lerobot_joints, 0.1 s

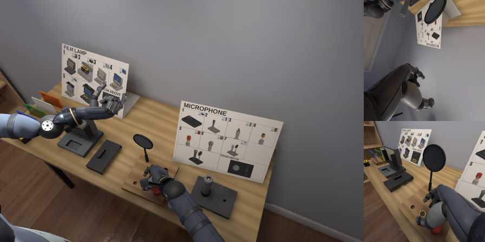R joints 27 28 -64 98 42 -37 42, 431 47 893, -24 52 -82, 91 43 1, 27, tips 15 18 125, 15 76 126, 6 44 74, -10 40 66, -22 39 59. L joints 63 72 -87 127 -51 -27 4, 558 200 1221, 95 0 31, -12 92 36, 39, tips 16 -10 124, 15 -84 125, 6 -43 74, -10 -40 66, -22 -40 59. Torso joints 843. Camera 136 -241 1776, 57 25 -78, 41 -91 1
{"right_j1.pos": 27.5, "right_j2.pos": 28.4, "right_j3.pos": -64.2, "right_j4.pos": 97.7, "right_j5.pos": 41.8, "right_j6.pos": -36.6, "right_j7.pos": 42.4, "right_grip.pos": 28, "right_thumb_x.pos": 14.9, "right_thumb_y.pos": 17.9, "right_thumb_z.pos": 124.6, "right_index_x.pos": 15.1, "right_index_y.pos": 75.8, "right_index_z.pos": 125.6, "right_middle_x.pos": 6.5, "right_middle_y.pos": 43.7, "right_middle_z.pos": 74.0, "right_ring_x.pos": -9.6, "right_ring_y.pos": 40.1, "right_ring_z.pos": 66.0, "right_little_x.pos": -21.6, "right_little_y.pos": 39.2, "right_little_z.pos": 59.2, "left_j1.pos": 62.8, "left_j2.pos": 72.0, "left_j3.pos": -87.0, "left_j4.pos": 127.1, "left_j5.pos": -50.9, "left_j6.pos": -27.4, "left_j7.pos": 4.1, "left_grip.pos": 40, "left_thumb_x.pos": 15.5, "left_thumb_y.pos": -9.8, "left_thumb_z.pos": 124.3, "left_index_x.pos": 14.8, "left_index_y.pos": -83.8, "left_index_z.pos": 124.9, "left_middle_x.pos": 6.4, "left_middle_y.pos": -43.2, "left_middle_z.pos": 73.9, "left_ring_x.pos": -9.8, "left_ring_y.pos": -39.9, "left_ring_z.pos": 65.7, "left_little_x.pos": -21.8, "left_little_y.pos": -39.6, "left_little_z.pos": 59.4, "t1.pos": 843.5}

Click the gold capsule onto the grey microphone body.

{"right_j1.pos": 27.0, "right_j2.pos": 28.2, "right_j3.pos": -64.4, "right_j4.pos": 96.7, "right_j5.pos": 41.8, "right_j6.pos": -35.6, "right_j7.pos": 41.9, "right_grip.pos": 28, "right_thumb_x.pos": 15.0, "right_thumb_y.pos": 18.2, "right_thumb_z.pos": 124.7, "right_index_x.pos": 15.1, "right_index_y.pos": 75.4, "right_index_z.pos": 125.6, "right_middle_x.pos": 6.4, "right_middle_y.pos": 43.7, "right_middle_z.pos": 74.1, "right_ring_x.pos": -9.7, "right_ring_y.pos": 40.0, "right_ring_z.pos": 65.8, "right_little_x.pos": -21.4, "right_little_y.pos": 39.2, "right_little_z.pos": 59.2, "left_j1.pos": 62.8, "left_j2.pos": 72.0, "left_j3.pos": -87.0, "left_j4.pos": 127.1, "left_j5.pos": -50.9, "left_j6.pos": -27.4, "left_j7.pos": 4.1, "left_grip.pos": 40, "left_thumb_x.pos": 15.8, "left_thumb_y.pos": -9.7, "left_thumb_z.pos": 124.3, "left_index_x.pos": 14.8, "left_index_y.pos": -83.7, "left_index_z.pos": 124.9, "left_middle_x.pos": 6.4, "left_middle_y.pos": -43.2, "left_middle_z.pos": 74.0, "left_ring_x.pos": -9.8, "left_ring_y.pos": -40.4, "left_ring_z.pos": 65.6, "left_little_x.pos": -21.6, "left_little_y.pos": -39.6, "left_little_z.pos": 59.5, "t1.pos": 843.4}
